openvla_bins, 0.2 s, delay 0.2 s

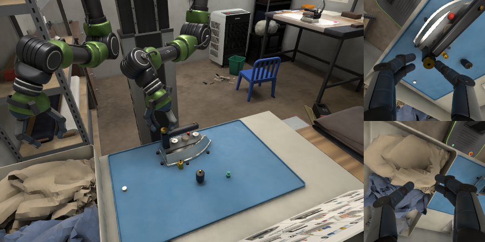R -385 48 632, 4 81 59, 68 -46 57, 41, tips 0 -30 145, 12 29 147, -12 29 146. L -71 25 773, 3 80 59, 87 27 -41, 37, tips 0 28 145, 12 -25 146, -12 -26 146. Base. Camera 1419, -4 -81 -59

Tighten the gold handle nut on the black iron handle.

128 128 128 128 128 128 84 128 128 128 128 128 128 128 128 128 124 130 126 128 128 128 70 128 128 128 128 128 128 128 128 128 128 128 128
